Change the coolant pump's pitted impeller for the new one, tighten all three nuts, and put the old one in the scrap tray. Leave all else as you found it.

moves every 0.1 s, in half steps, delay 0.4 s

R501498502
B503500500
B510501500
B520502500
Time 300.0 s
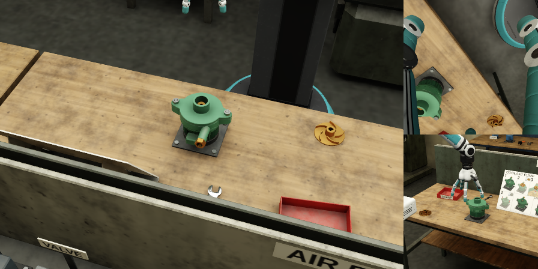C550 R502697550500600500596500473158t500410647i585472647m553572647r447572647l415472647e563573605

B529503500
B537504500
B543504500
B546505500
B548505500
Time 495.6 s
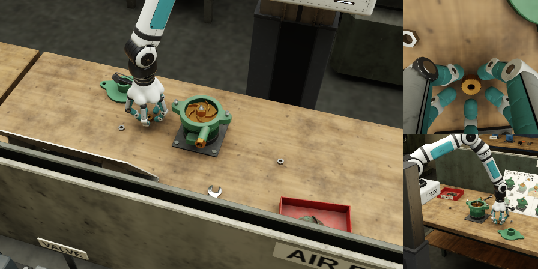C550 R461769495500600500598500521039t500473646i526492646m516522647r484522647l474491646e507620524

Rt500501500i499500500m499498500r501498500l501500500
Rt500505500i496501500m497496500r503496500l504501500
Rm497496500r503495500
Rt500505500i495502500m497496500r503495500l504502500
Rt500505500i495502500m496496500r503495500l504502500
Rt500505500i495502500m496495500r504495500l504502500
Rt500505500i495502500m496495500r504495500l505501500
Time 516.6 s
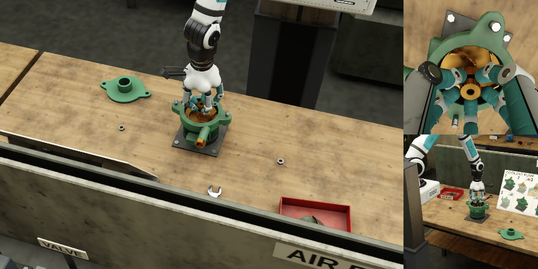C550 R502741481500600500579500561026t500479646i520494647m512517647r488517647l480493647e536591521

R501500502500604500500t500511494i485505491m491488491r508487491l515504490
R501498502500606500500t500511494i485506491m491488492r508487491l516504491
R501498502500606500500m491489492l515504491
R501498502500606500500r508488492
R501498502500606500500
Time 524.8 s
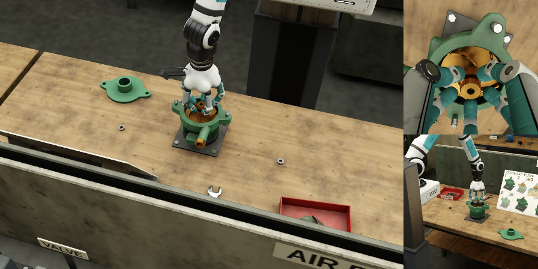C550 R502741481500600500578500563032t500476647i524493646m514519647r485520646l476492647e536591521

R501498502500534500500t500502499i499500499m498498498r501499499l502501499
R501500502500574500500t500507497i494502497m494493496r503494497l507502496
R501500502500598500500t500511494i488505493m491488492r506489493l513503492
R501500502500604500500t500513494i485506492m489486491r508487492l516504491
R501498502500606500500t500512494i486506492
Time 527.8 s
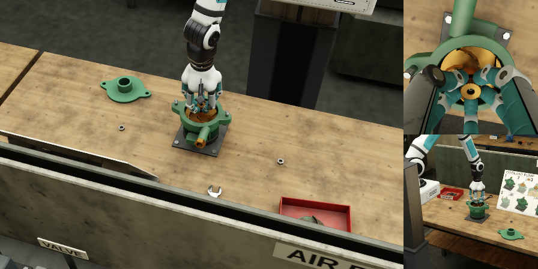C550 R502741481500600500452500588021t500482647i518494646m511515647r490515646l483494646e536591521

R501500502500554500500
hold
R501498502500502500500
hold
hold
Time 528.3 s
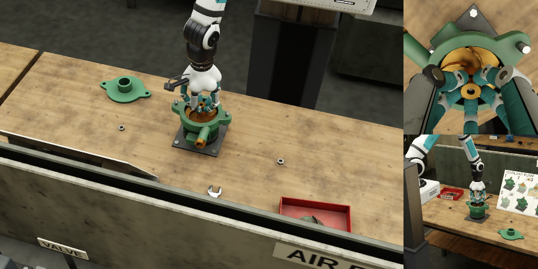C550 R502741481500600500545500589021t500482647i518494646m511515647r490515646l483494646e536591521

hold
Rm492486491r506487492l515503492
R501500502
hold
R501500502
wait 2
R501500502500498500500t500508496i491503495m495490495r505492496l510502495
R501500502500496500500t500502499i498501499m499498499r501498499l502501499
R501500502500492500500t500499500i501500500m500501500r499500500l499500500
R502500504500482500500r499500500
R502500504500448500500t500499500m501500500r500500499
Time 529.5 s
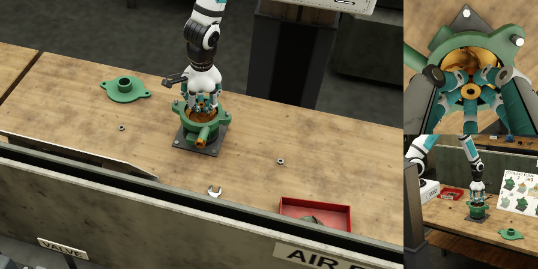C550 R502741481500600500551500586021t500482647i518494646m511515647r489514646l483494646e536591521

R501500502500412500500i501500500m501500500r500501500l499500500
R501498502500396500500t500497499i503498499m503503499r498503499l497499499
R500498500498394501500t500495499i505497499m504505499r497505500l495498499
R500498500498394501500i505498500l495499500
R499498503500394500500t500498500i502499501m502502500
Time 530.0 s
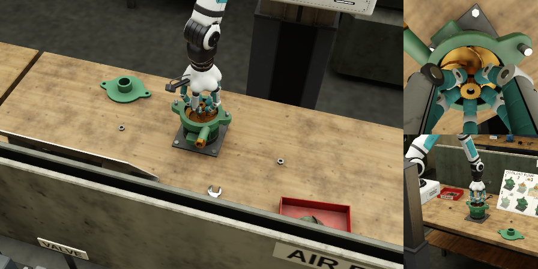C550 R502741481500600501524499597025t500479647i520494647m511516647r488515646l481494647e536591521

R499498503502394499500i500500501
R499498503500394500500
R501498502499394498500
R501498502500394500500
R500498500500394500500
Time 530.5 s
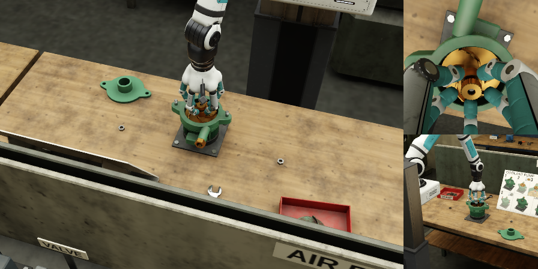C550 R502741481500600500432499573035t500474646i525492647m515521646r485520646l476492646e536591521

R501498502500394500500
R501498502500394500500
R501500502500394500500
R501500502500394500500
R501498502500394500500
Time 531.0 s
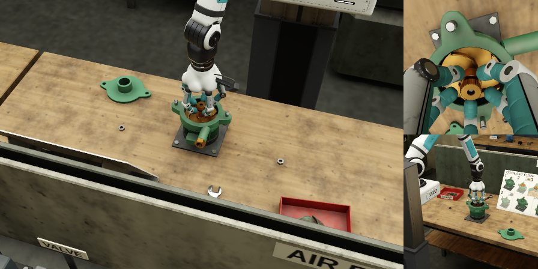C550 R502741481500600500402500482035t500474647i524492647m515520646r485520646l476492646e536591521

R501498502500394500500
R499498503500394500500
R499500503500394500500
R500500500500394500500
R500498500500394500500
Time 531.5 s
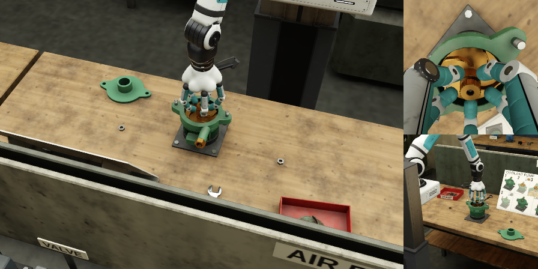C550 R502741481500600500462500408035t500474647i524492647m515520646r485520646l476492646e536591521

R501498502500394500500
R499498503500394500500
R502498504500394500500
R502498504500394500500
R501498502500394500500
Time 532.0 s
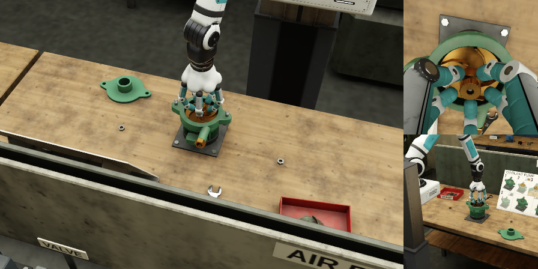C550 R502741481500600500557500418035t500474647i524492647m515520646r485520646l476492646e536591521

R501498502500394500500
R501500502500394500500
R499498503498394501500
R499498503498422501500
R499498503500464500500
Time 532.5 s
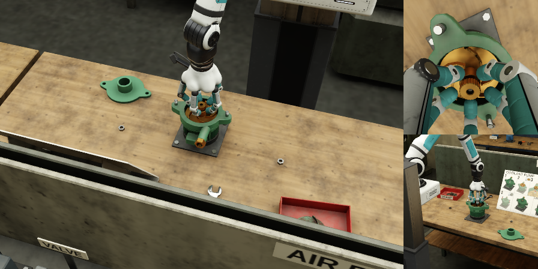C550 R502741481500600500600500503035t500474647i524492647m515520646r485520646l476492646e536591521

hold
hold
Rm500501500
R501498502500504500500t500504500i496502500m498498500r502498500l503501500
Rt500505500i495502500m497497500r502497500l504501500
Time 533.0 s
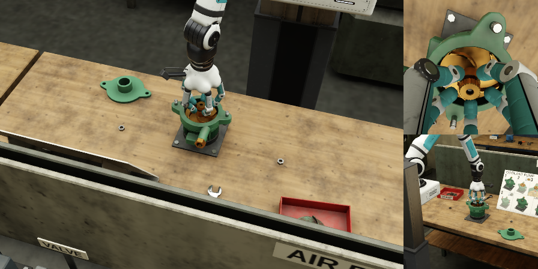C550 R502741481500600500577500564035t500474647i524492647m515520646r485520646l476492646e536591521

R501500502500504500500t500505500i495502499r502497500l505501500
R501500502500506500500t500505500i494502499m497496500r502497500l505501500
R501498502500508500500t500505500i495502500m497496500r502497500l505501500
R501498502500514500500t500499500i501500500m497496500r503497500l505502500
R501500502500548500500i501500499m499498500r503496500l500500499
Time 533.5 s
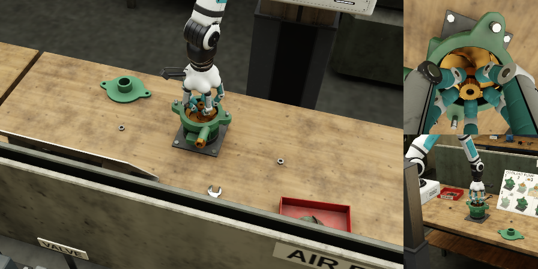C550 R502741481500600500578500562029t500478647i521493647m514519646r487518646l478493647e536591521

R501500502500586500500t500506497i493502496m497496497r502496497l506502496
R501498502498604501500t500511496i487504495m494492495r505492495l512503494
R501498502498606501500t500514494i483506491m491488491r508488491l517504491
R501498502500606500500
R501498502500606500500
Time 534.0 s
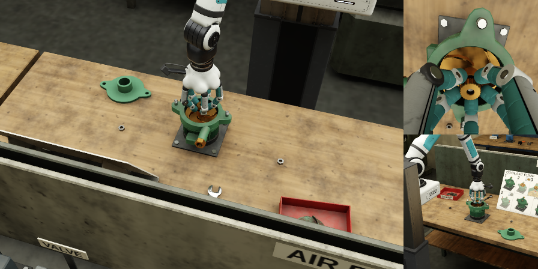C550 R502741481500600501592500538024t500479647i519494647m512515647r489516647l481495647e536592521

R501498502500606500500
R501496502500606500500
R501496502500606500500
R501496502500606500500
R501496502500606500500
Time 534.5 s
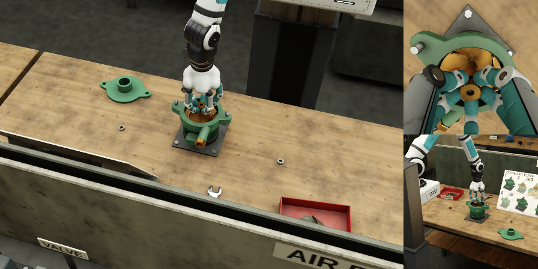C550 R502741481500600500582500443021t500482647i517495646m510515646r490515646l482495646e536592521

R501498502498608501500
R502498504498608501500
R502496504499606498500
R501498502499606498500
R501498502500606500500
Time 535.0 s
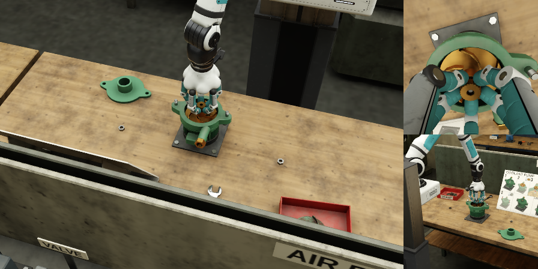C550 R502742481500600501497501400021t500482647i517495646m510515646r490516646l482495646e536592521

R501496502500606500500
R501496502500606500500
R501496502500606500500
R501496502498606501500l515504492
R501496502498606501500
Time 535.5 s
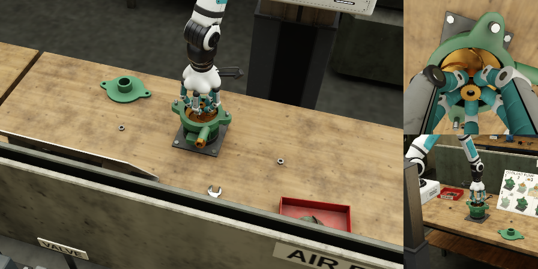C550 R502742481500600500414500448021t500482647i517495646m510515646r490516646l482496646e536592521

R501496502500606500500
R501496502500606500500
R501496502500606500500
R501498502500606500500
R501498502500606500500
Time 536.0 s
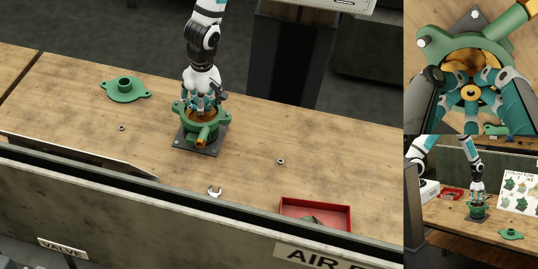C550 R502742481500600500410500544021t500482647i517495646m511515646r490516646l482496646e536592521

R502498504500606500500
R502498504500608500500
R502498504500606500500
R502498504500578500500
R502498504502536499500
